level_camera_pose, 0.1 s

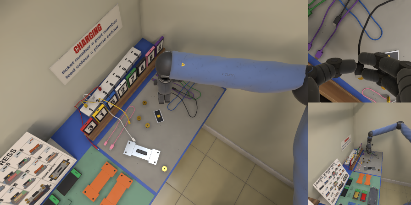R 53 951 411, -1 100 2, 8 2 -100, 5, tips 0 -17 159, 15 7 161, -15 15 160. Base. Camera 1880, 1 94 35, 100 -1 0
R513738353499600502508502400005t500500500i500500500m500500500 B500500500

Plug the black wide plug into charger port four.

R521733342496600503543504410000t500508496i500493496m500494497
